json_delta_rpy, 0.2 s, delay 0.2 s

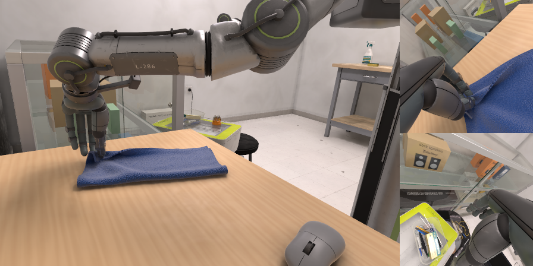R 688 -494 478, 0 0 -100, 100 0 0, 114, tips 18 -13 147, 25 124 148, 5 125 149, -15 125 145, -33 123 122. L 716 443 327, -1 0 -100, -52 85 0, 0, tips 23 -52 146, 23 -71 150, 5 -64 147, -15 -63 145, -33 -66 130. Camera 371 958 577, 19 -93 -32, -98 -22 5

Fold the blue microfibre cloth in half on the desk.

{"right": {"position": {"x": -0.1, "y": -0.2, "z": 0.0}}, "left": {"position": {"x": 1.0, "y": -2.9, "z": 0.4}, "grip": 0.28, "thumb": {"thumb_x": 0.1, "thumb_y": -0.5, "thumb_z": -0.1}, "index": {"index_x": -0.4, "index_y": -0.2, "index_z": -0.4}, "little": {"little_x": 0.9, "little_y": -3.3, "little_z": 0.1}}}
